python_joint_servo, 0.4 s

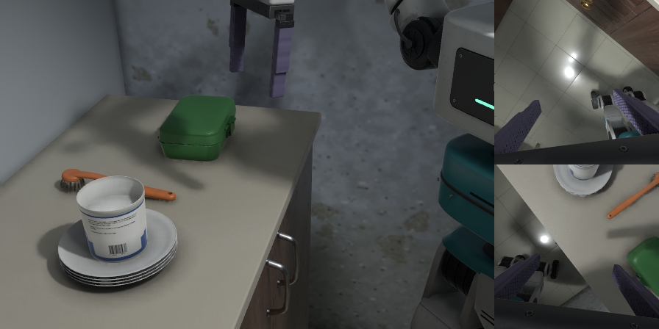R joints 8 126 15 115 -51 88 -152, 341 -362 266, 11 0 -99, 0 -100 0, 128. L joints 153 50 -131 91 -54 101 -150, 419 335 301, 0 0 -100, 0 -100 0, 128. Torso joints 382. Camera 850 528 669, -42 -76 -49, -87 49 -3
right.servo_j([0.134, 2.191, 0.255, 2.004, -0.898, 1.540, -2.647])
right.gripper.move(0.128)
left.servo_j([2.664, 0.867, -2.292, 1.583, -0.945, 1.771, -2.612])
left.gripper.move(0.128)
torso.move(0.382)

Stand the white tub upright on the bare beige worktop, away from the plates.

right.servo_j([-0.191, 2.271, 0.348, 1.871, -0.995, 1.251, -2.664])
left.servo_j([2.663, 0.867, -2.292, 1.582, -0.944, 1.772, -2.613])
